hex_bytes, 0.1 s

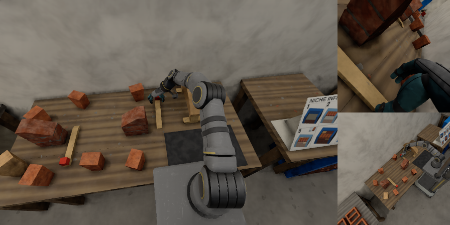R -70 703 576, -1 99 10, -99 0 -11, 54, tips 13 6 105, 18 72 105, 3 73 105. Base. Head -8 55. Camera 773, 0 82 57, 100 0 0

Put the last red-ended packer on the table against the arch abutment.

80A7FC86D8008008006037FF8358008007D28018017D7800800800800800800
